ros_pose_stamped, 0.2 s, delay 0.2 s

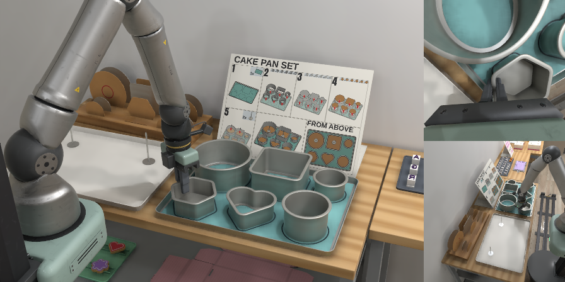R 381 -167 875, -4 -6 -100, -53 -85 7, 7. Base. Camera -776 -733 1736, 81 33 -49, 36 -93 -3
pose: {position: {x: 0.3808, y: -0.1674, z: 0.8752}, orientation: {x: 0.961, y: -0.276, z: -0.009, w: 0.034}}
gripper: {position: 0.0070}
base: {forward: 0.0000, left: 0.0000, turn_left: 0.000}

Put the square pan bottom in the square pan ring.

gripper: {position: 0.0240}
base: {forward: 0.0000, left: -0.0002, turn_left: 0.000}
